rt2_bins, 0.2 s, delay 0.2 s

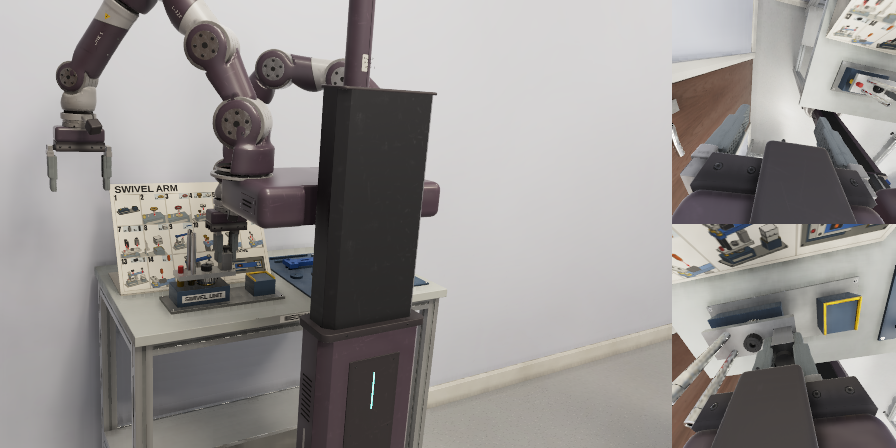R 298 132 111, 2 0 -100, 0 -100 0, 27. L 268 475 312, 0 1 -100, 0 -100 -1, 94. Base. Camera -1060 650 551, 83 -52 -23, -51 -86 7

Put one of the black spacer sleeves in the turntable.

0 128 128 128 128 128 128 140 128 128 128 128 128 128 0 128 128 128
